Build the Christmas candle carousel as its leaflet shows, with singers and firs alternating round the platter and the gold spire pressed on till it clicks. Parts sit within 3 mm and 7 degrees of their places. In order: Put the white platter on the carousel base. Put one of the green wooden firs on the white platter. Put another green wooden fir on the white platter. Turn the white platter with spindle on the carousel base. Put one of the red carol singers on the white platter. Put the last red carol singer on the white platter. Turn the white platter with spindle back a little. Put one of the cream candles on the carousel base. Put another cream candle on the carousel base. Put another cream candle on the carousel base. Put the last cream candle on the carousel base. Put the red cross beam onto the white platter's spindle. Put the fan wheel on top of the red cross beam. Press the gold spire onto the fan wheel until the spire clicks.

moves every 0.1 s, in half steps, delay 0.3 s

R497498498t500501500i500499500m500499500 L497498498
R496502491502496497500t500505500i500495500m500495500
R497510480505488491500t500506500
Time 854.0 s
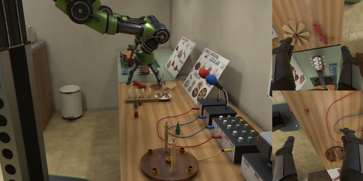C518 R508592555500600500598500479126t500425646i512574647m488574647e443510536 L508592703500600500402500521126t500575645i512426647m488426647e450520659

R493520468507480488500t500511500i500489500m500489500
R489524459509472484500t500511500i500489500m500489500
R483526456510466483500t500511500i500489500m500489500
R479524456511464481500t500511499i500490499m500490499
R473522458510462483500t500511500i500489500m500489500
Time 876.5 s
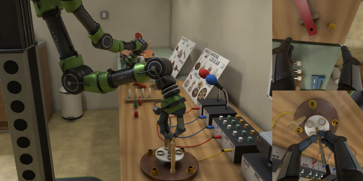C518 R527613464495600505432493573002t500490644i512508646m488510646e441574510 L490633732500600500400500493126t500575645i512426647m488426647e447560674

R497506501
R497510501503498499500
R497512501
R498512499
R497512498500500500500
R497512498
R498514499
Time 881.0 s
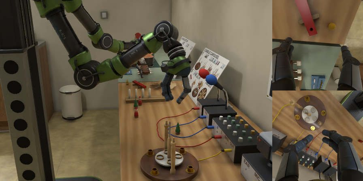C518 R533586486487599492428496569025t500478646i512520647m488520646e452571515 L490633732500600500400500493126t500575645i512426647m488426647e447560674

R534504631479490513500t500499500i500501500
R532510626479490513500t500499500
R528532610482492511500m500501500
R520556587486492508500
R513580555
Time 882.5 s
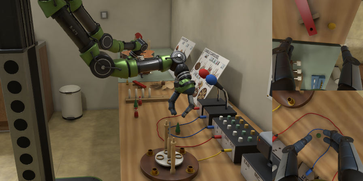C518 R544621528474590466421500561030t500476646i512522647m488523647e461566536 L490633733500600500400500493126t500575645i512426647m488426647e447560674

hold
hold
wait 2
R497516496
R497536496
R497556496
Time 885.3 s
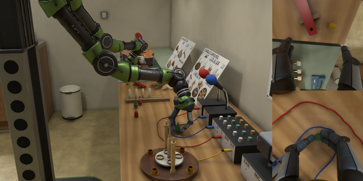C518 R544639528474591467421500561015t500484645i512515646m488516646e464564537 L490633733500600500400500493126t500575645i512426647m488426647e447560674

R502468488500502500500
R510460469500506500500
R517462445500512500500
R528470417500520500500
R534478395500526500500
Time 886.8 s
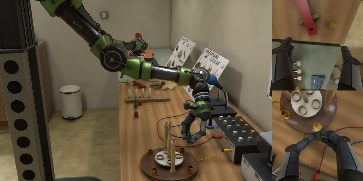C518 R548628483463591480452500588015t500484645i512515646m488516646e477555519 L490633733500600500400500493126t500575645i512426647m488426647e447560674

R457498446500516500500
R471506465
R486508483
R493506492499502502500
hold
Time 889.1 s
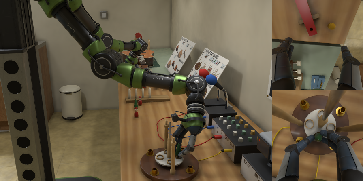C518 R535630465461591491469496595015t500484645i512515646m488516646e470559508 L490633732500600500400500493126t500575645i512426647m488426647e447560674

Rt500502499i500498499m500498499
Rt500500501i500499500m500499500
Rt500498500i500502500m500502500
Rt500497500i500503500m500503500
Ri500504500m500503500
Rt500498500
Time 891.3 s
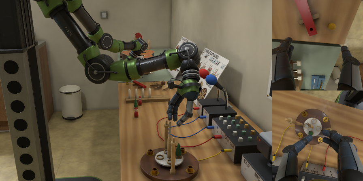C518 R533602476465593491460494591026t500478645i512521647m488520646e462566514 L490633732500600500400500493126t500575645i512426647m488426647e447560674

R461498632515466490500
R461500632515466490500
R461500632515466490500
R461500632515466490500
R462500630515466490500
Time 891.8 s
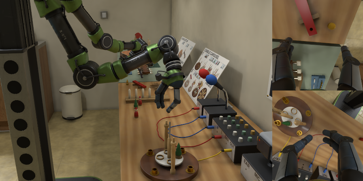C518 R525601503474596492439490578027t500478645i512521647m488521646e447573523 L490633733500600500400500493126t500575645i512426647m488426647e447560674

R460500629515466490500
R460500629515466490500t500499500
R459498631515466490500
R461498632515466490500
R461498632515466490500
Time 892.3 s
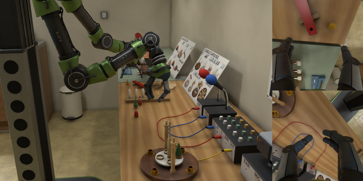C518 R518601531483598495421489560027t500478645i512522647m488521646e435577528 L490633733500600500400500493126t500575645i512426647m488426647e447560674

R459500631515466490500i500501500m500501500
R459498631515466490500
R461498632515466490500
R461500632515466490500
R460502629515466490500
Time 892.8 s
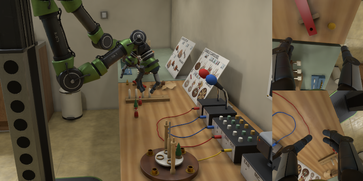C518 R510601558490600501408491538028t500477645i512522647m488522646e427579531 L490633733500600500400500493126t500575645i512426647m488426647e447560674

R460502629515466490500
R462508625514468492500
R467518617514470492500
R473540597513476493500
R480568569510482494500
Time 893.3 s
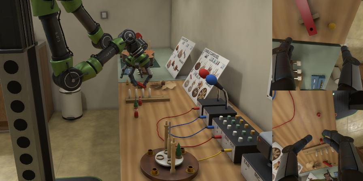C518 R502601586497600508401496513029t500477645i512522647m488522646e424579533 L490633733500600500400500493126t500575645i512426647m488426647e447560674

R488588542506488497500
R494596519
R497588505
R498570499
R499546497
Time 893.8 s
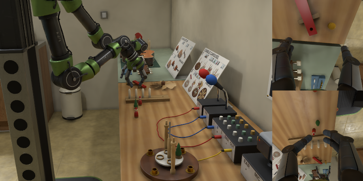C518 R497611605499599515400500496029t500477645i512522647m488522646e423579535 L490633733500600500400500493126t500575645i512426647m488426647e447560674

R499524497
hold
hold
hold
hold
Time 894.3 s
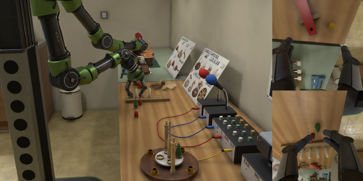C518 R497624606499599515400500495029t500477645i512522647m488522646e421579533 L490633733500600500400500493126t500575645i512426647m488426647e447560674

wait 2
R498516499
R498536499
R499558497
R497570496m500501500
R497564496t500503499i500497499m500498500
R497550498t500502500i500498500
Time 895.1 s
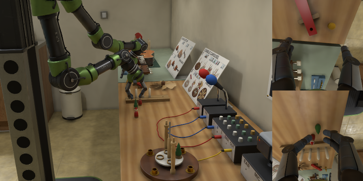C518 R497627606499599516400500495029t500477645i512522647m488522646e421579533 L490633733500600500400500493126t500575645i512426647m488426647e447560674

R498528499t500502500i500498500m500499500
Rt500504499i500496499m500497499
Rt500501500i500499500m500499500
Rt500502501i500497501m500497501
Rt500502501i500497501m500497501
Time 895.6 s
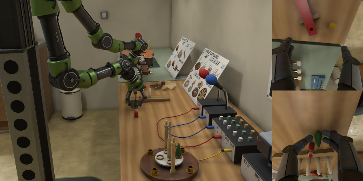C518 R497639606499599515400500495025t500479645i512521646m488521646e421579533 L490633733500600500400500493126t500575645i512426647m488426647e447560674

Rt500503500i500496500m500496500
Rt500502500i500499500m500498500
Rt500503499i500497499m500497499
Rt500506498i500494498m500495498
Rt500508497i500493498m500494498
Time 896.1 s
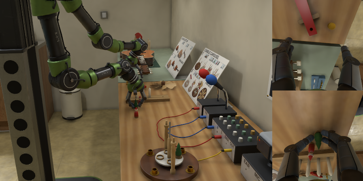C518 R497639606499599516400500495018t500482645i512517647m488518647e421579533 L490633733500600500400500493126t500575645i512426647m488426647e447560674

hold
hold
R499480497
R499458497m500494498
R499428493i500494498
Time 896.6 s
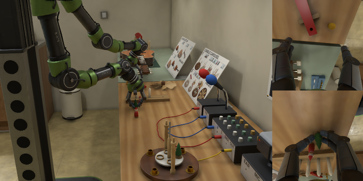C518 R497639606499599516400500495014t500484644i512515646m488516646e421579533 L490633733500600500400500493126t500575645i512426647m488426647e447560674

R499408486500504500500
R502406464500510500500
R505418438500518500500
R510446405500528500500
R516470381500536500500
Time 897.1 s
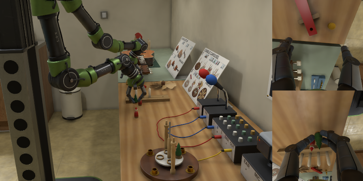C518 R497630605499599516400500496014t500484644i512514646m488516646e421579532 L490633733500600500400500493126t500575645i512426647m488426647e447560674

R517488363500540500500
R518496358500542500500
R517498356498542499500
R517498356498544499500
R517498356498544499500
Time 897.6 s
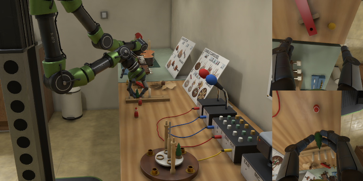C518 R500619587502599516401500515014t500484644i512514646m488516646e415580526 L490633733500600500400500493126t500575645i512426647m488426647e447560674

R517500356498544499500
R518498357498542499500
R518498357497542501500
R519498355497542501500
R519500355498544499500
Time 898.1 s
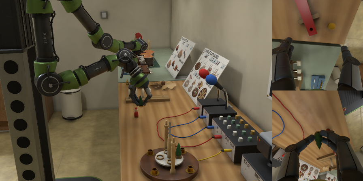C518 R504619557507599515410500545014t500484644i512514646m488516646e407580521 L490633733500600500400500493126t500575645i512426647m488426647e447560674

R519500355498544499500
R521498356498544499500
R521498356498544499500
R522498354498544499500
R520500353497542501500
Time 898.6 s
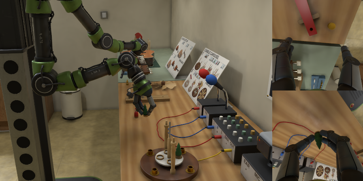C518 R508619528511599512428500569014t500484644i512514646m488516646e405580523 L490633733500600500400500493126t500575645i512426647m488426647e447560674

R521498356497542501500
R520500358497542501500
R520500358498544499500
R520502358498544499500
R518506366498540499500
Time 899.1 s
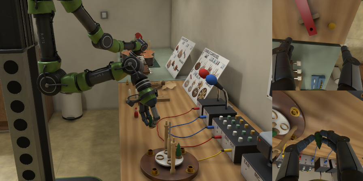C518 R513618499514599508452500588014t500484644i512514646m488516646e413580524 L490633733500600500400500493126t500575645i512426647m488426647e447560674

R515520387497534501500
R511534415497526501500
R507544447498516499500
R501542473
R500530488
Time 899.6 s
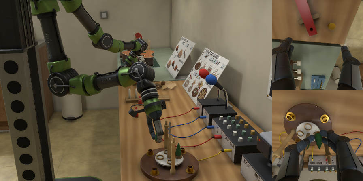C518 R517620471516599504479500598014t500484644i512514646m488516646e426579518 L490633732500600500400500493126t500575645i512426647m488426647e447560674

R497514496500502500500
hold
hold
hold
hold
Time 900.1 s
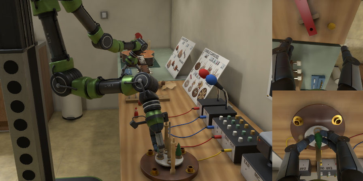C518 R518627464516599502486500599014t500484644i512514646m488516646e428578516 L490633732500600500400500493126t500575645i512426647m488426647e447560674

R498500499
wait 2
R499500497501500503500
R499504497505500507500
R500506496506500510500
R497510496
R497510496
R498512499501500503500
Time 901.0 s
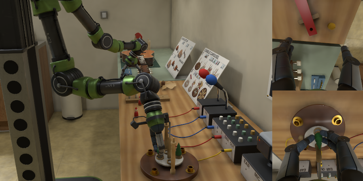C518 R518628464513599503487499599014t500484644i512514646m488516646e429578516 L490633732500600500400500493126t500575645i512426647m488426647e447560674

R498510499
hold
hold
hold
R498500499
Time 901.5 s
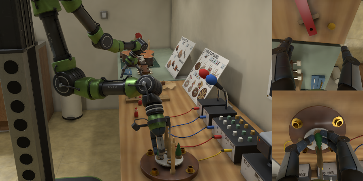C518 R518630464510599505487497599014t500484644i512514646m488516646e431578515 L490633732500600500400500493126t500575645i512426647m488426647e447560674

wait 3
Rt500503499i500497499m500497499
Rt500499500i500499500m500499500
Rt500498500i500502500m500502500
Rt500497500i500503500m500503500
Ri500504500m500504500
hold
Rt500499500i500504500
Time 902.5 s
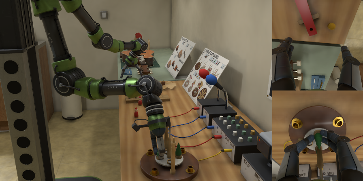C518 R518630464510599505487497599016t500482645i512515647m488516646e431578515 L490633732500600500400500493126t500575645i512426647m488426647e447560674

Rt500498500
R498490499t500498501
R498472499
R498446499
R498422499m500501500
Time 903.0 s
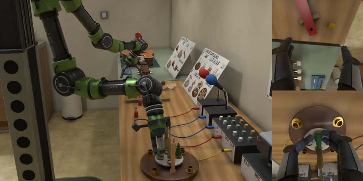C518 R518630464510599505487497599023t500480645i512520646m488520646e431578515 L490633732500600500400500493126t500575645i512426647m488426647e447560674

R498402499
R497392498
R498390499501504498500
R503396499501514498500
R506412501500524496500i500499500m500499500
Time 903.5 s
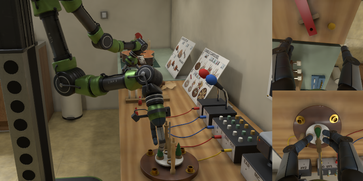C518 R518619464510599504487497599025t500478646i512521646m488521646e432577514 L490633732500600500400500493126t500575645i512426647m488426647e447560674

R511434501497534494500
R512456502495542493500t500501500
R512474502495546493500
R513484501495546493500t500502499i500499500
R513490501496548491500t500501500
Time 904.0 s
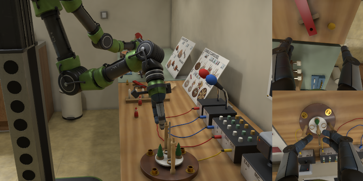C518 R519600464513599503495497600025t500478646i512520646m488521646e438576512 L490633732500600500400500493126t500575645i512426647m488426647e447560674

R513492501496548491500t500502500
R515492502496548491500t500505499i500497499m500497499
R513492501497546494500t500501500i500499500m500499500
R513492501497544494500t500499500
R511494501497538494500m500500501
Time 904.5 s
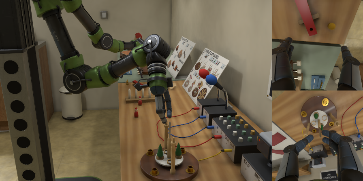C518 R522595464519598494531500595022t500480645i512519646m488520646e443574512 L490633732500600500400500493126t500575645i512426647m488426647e447560674

R507502499497528494500
R504504500497518496500
hold
hold
hold
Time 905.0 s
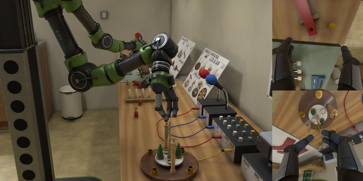C518 R525595464521597485557500582021t500481645i512518646m488519647e447573512 L490633732500600500400500493126t500575645i512426647m488426647e447560674

hold
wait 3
R498518499
R498538499503500499500
R497564501
R497580501
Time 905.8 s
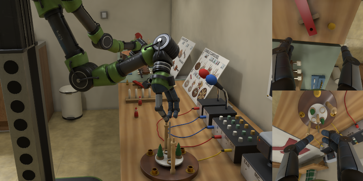C518 R526595464521596484560500580021t500481645i512518646m488519647e448572512 L490633732500600500400500493126t500575645i512426647m488426647e447560674

R497588501
R497584501t500502500i500498500m500497500
R497566501t500503499m500497499
R497548501t500502500m500498500
R497528501t500502499i500498499m500498499
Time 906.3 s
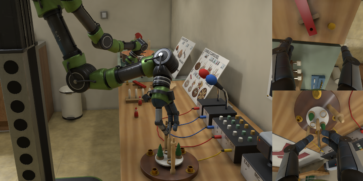C518 R526609465521597485560500580021t500481645i512518646m488519647e445574513 L490633732500600500400500493126t500575645i512426647m488426647e447560674

Rt500500501i500499500m500499500
Rt500502500i500498500m500498500
Rt500501501
R497500498t500504500i500496500m500496500
Rt500504500i500496500m500496500
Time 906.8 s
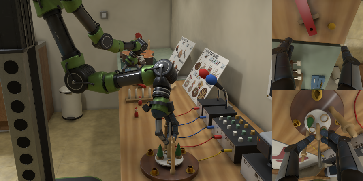C518 R526617465521597485560499580016t500483645i512516646m488516646e443574514 L490633732500600500400500493126t500575645i512426647m488426647e447560674

Rt500505500i500496500m500496500
Rt500501500i500501500m500499500
Rt500503498i500498499m500498499
Rt500502499
Rt500503499m500497499
Rt500502500
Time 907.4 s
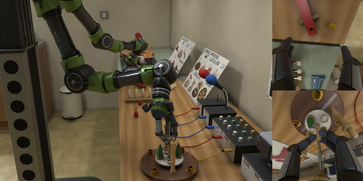C518 R526617465521597485560499580008t500488645i512512646m488512647e443575514 L490633732500600500400500493126t500575645i512426647m488426647e447560674

hold
Rt500503499i500498500m500497499
hold
Rm500496499
R500500500500496500500t500504499
R499500497500488500500i500497499
R499500497500478500500
R500500496500468500500m500495498
R500500496500460500500t500504498i500497499
R498500495500456500500
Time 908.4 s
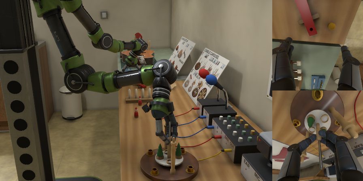C518 R526617465521597485559500581005t500489645i512511646m488511646e442575514 L490633732500600500400500493126t500575645i512426647m488426647e447560674

R497500496500454500500
R499498497500454500500
R499498497501452498500i500496499
R500498496501452498500
R500500496499454497500
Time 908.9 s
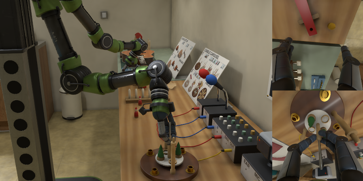C518 R526618464524597492535499594004t500489645i512510646m488511646e438576514 L490633732500600500400500493126t500575645i512426647m488426647e447560674

R499500497498454499500t500505498
R499500497498454499500
R499498497500452500500t500503499i500498499m500497499
R500498496501452498500
R500500496501454498500
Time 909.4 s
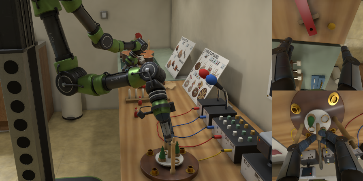C518 R526618464525597500502499600004t500489645i512510646m488511646e434577515 L490633732500600500400500493126t500575645i512426647m488426647e447560674

R499500497501454498500
R499500497500454500500
R499500497500454500500
R501498498500452500500
R501498498501454498500
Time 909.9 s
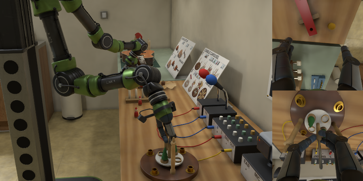C518 R527618464524597509469499595004t500489645i512510646m488511646e431578514 L490633732500600500400500493126t500575645i512426647m488426647e447560674

R501498498501456498500
R499500497499462497500
R499498497499468497500
R498498499500478500500
hold
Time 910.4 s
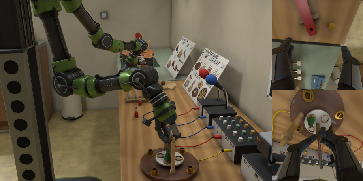C518 R527618464519597516439499579004t500489645i512510646m488511646e432577512 L490633732500600500400500493126t500575645i512426647m488426647e447560674

R498500499500496500500
Ri500497499m500496499
hold
hold
Rt500502499i500498499m500498499
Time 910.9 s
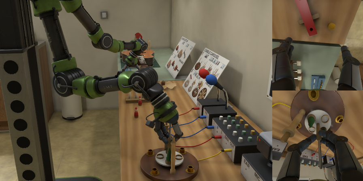C518 R527618464517597519428499569004t500489645i512510646m488511646e432577511 L490633732500600500400500493126t500575645i512426647m488426647e447560674

Rt500501500i500501500m500500499
Rt500498500i500502500m500502500
Rt500497500i500503500m500503500
Rt500496500i500504500m500504500
Rt500495500i500506500m500506500
Rt500495500
Rm500503500
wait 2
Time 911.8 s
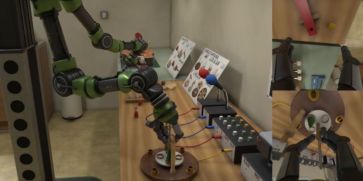C518 R527618464517597519428499570015t500484645i512515646m488516646e432577511 L490633732500600500400500493126t500575645i512426647m488426647e447560674

R498488499
R498470499
R500444500
R500418500
R499400502
R499388502
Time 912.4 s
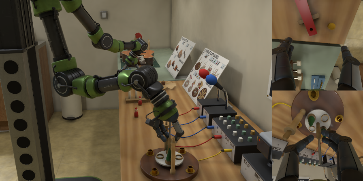C518 R527615464517597519428499570020t500481645i512518646m488518646e432577511 L490633732500600500400500493126t500575645i512426647m488426647e447560674

R498386508502498501500
R495390520502496501500
R491406545502492501500t500499500
R486430575500488500500
R482454602500484500500i500501500m500501500
